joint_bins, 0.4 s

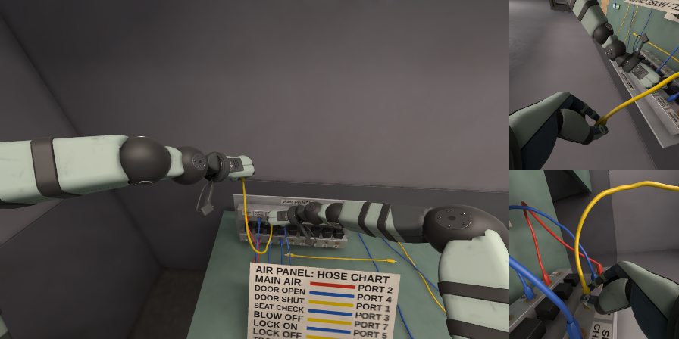R joints 110 23 40 90 -7 -13 -114, 573 -14 1036, 47 19 -86, -14 98 14, 2, tips 13 29 104, 13 50 105, 6 37 55, -8 34 49. L joints 155 36 50 119 30 2 -80, 521 87 1301, 64 14 -76, -37 92 -14, 3, tips 13 -29 105, 13 -50 105, 5 -38 53, -8 -36 47. Torso joints 848. Base. Camera 143 9 1598, 81 9 -58, 11 -99 0

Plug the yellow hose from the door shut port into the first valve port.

126 126 128 123 128 125 129 0 128 132 126 129 122 126 128 129 126 128 129 127 127 128 128 127 128 128 127 0 128 128 128 128 128 128 128 128 128 128 128 128 128 128 128 128
